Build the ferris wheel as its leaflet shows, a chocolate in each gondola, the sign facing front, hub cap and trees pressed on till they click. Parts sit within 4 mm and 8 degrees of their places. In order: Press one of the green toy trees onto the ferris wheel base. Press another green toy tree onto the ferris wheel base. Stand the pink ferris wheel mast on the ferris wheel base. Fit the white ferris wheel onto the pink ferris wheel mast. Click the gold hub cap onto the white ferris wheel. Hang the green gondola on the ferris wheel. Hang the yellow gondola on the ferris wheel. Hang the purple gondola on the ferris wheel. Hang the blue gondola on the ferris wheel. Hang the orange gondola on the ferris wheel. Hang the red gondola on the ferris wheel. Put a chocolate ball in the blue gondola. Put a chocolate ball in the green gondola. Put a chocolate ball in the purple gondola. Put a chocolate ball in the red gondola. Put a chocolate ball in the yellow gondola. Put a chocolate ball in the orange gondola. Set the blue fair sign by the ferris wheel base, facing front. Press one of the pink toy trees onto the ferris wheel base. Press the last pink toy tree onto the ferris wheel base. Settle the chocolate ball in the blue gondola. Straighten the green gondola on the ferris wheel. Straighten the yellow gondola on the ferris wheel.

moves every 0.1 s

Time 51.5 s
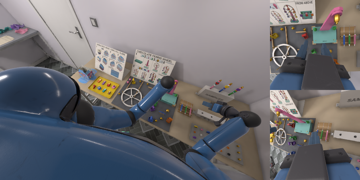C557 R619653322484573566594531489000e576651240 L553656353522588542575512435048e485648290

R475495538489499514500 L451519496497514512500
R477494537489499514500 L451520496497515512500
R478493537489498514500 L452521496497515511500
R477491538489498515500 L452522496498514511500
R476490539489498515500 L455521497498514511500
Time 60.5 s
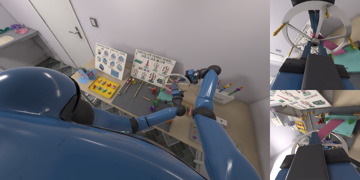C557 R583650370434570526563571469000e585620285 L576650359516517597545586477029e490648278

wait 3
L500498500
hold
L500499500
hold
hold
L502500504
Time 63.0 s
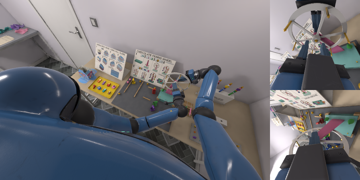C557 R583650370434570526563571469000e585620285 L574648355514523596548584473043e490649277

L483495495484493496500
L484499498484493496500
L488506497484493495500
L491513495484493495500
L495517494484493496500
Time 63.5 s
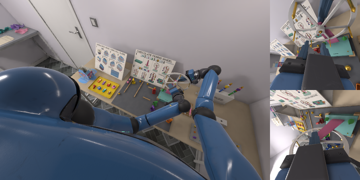C558 R583650370434570526563571469000e585620285 L567650352505550586559568457043e492648279

L497519493484493497500
L498517492484493497500
L498514491484493497500
L498512490484493498500
L498513490484493498500
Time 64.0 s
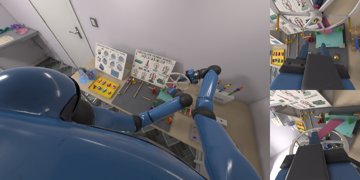C557 R583650370434570526563571469000e585620285 L566659347498574567569549447043e496645282

L500516489484493498500
L502517487484493499500
L503518486484493499500
L505519485483493499500
L505521484483493499500
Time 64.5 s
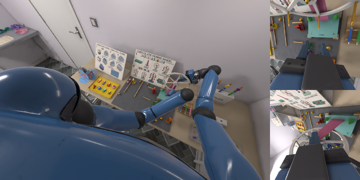C557 R583650370434570526563571469000e585620285 L567669340493591540578530445043e501641287

L504522484484494499500
L504524483484494499500
L504523482483493500500
L505522483483493500500
L507521484484494499500
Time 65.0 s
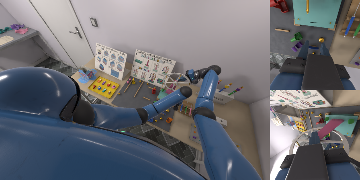C557 R583650370434570526563571469000e585620285 L570683331490599509585513449043e504638291

L508522483484494499500
L507525483484494499500
L505526488489496499500
L502525494495498500500
L501515498498499500500
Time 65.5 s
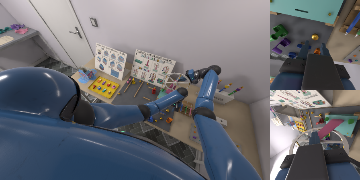C557 R583650370434570526563571469000e585620285 L573697323491598485589501455043e507634295

L500504499
hold
hold
L500507500
L500515500
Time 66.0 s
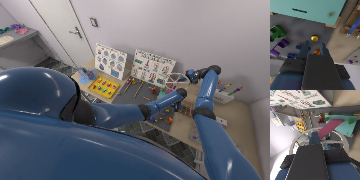C557 R583650370434570526563571469000e585620285 L573699323492598484589501455043e507634295

L499515500
L498512500
L499510500
L499508500
L500504500
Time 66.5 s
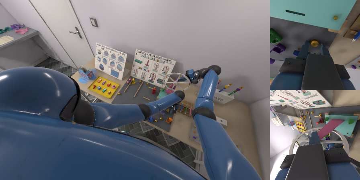C557 R583650370434570526563571469000e585620285 L572706323491598484589501455043e508633296

hold
hold
L500499500500500500479
hold
hold
hold
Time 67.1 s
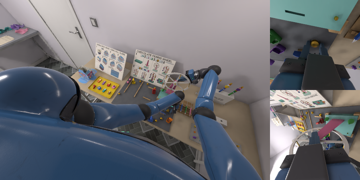C557 R583650370434570526563571469000e585620285 L572706323491598484589501455028e508633296

hold
hold
L500499500
L500494500500500500492
L500487500
L500482499
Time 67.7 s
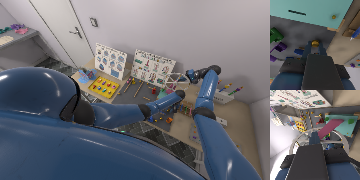C557 R583650370434570526563571469000e585620285 L573702323492598485589501455027e508633295

L501479498
L500486499
L500495500500500500500
L500500500
hold
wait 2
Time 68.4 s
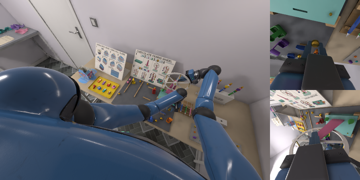C557 R583650370434570526563571469000e585620285 L573698323492598485589501455027e507634295

L500493505507500496500
L500486511514500493500
L499483511516500492500
L499482510516500492500
L500483511516500492500
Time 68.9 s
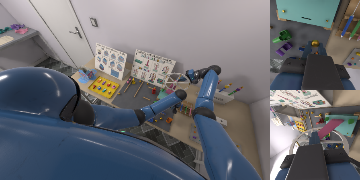C557 R583650370434570526563571469000e585620285 L573691328504600507589500455027e499642289

L500483512516500492500
L500483512516500492500
L500483512517500492500
L500483512517500492500
L500482511516500492500
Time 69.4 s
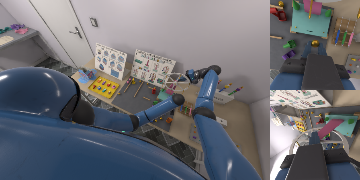C557 R583650370434570526563571469000e585620285 L573681335519591538589500455027e490648282

L500481511516500492500
L500482511516500492500
L500481510516500492500
L500480509516500491500
L500480510517500491500
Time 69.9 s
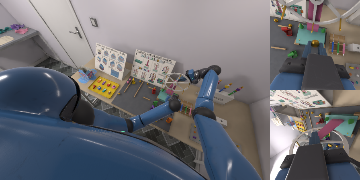C557 R583650370434570526563571469000e585620285 L573670341532571563589500455027e482652277

L499480509517500492500
L499480509516500492500
L500480509516500492500
L499481509516499492500
L499480510516500491500
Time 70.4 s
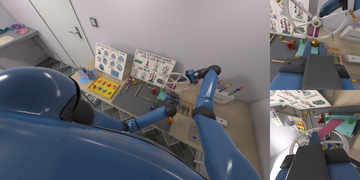C557 R583650370434570526563571469000e585620285 L573659346540543581590500456027e475654274

L500479511517500491500
L502480514516500492500
L506487519511500495500
L509493522505500497500
L507496514502500499500
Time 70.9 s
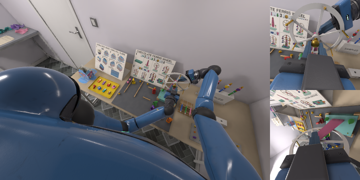C557 R583649370434570526563571469000e585620285 L575651356544518588590499456027e476654275

hold
L500500500
hold
hold
L501501501
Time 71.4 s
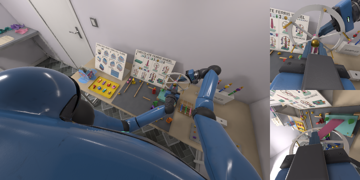C557 R583649370434570526563571469000e585620285 L576650357544517588590500456027e476654276

L503502502
L503501503
L502500504
L502500504
L502499503
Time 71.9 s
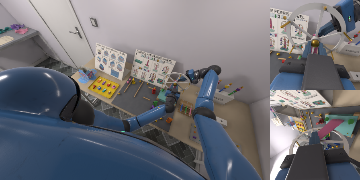C557 R584649370434570527563571469000e585620285 L577651358544517588590500456027e478653277

hold
hold
hold
L498500498
L497500495
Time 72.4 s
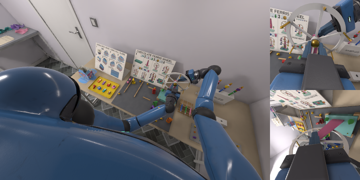C557 R583650370434570527563571469000e585620285 L577651358544517588590500456027e478653277

L498500495
hold
hold
hold
L494501487504505497500
L489503477508509496500
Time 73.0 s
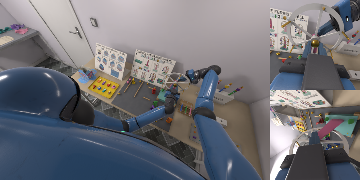C558 R583650370434570526563571469000e585620285 L575651355547515587588499453027e474654275

L494502490507506497500
L504500509503502498500
L506501511501501500500
hold
hold
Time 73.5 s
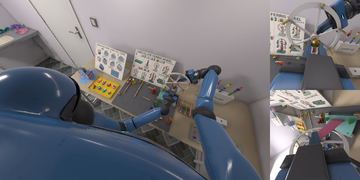C558 R583650370434570526563571469000e585620285 L575652355552508585585501448027e471655274

hold
hold
L499499500
hold
hold
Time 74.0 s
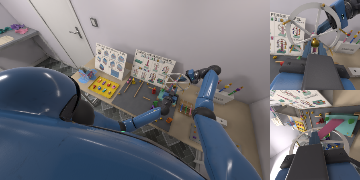C557 R583649370434570526563571469000e585620285 L575652355552508585585500448027e471655274

hold
hold
hold
L499499501
L500500503500500499500
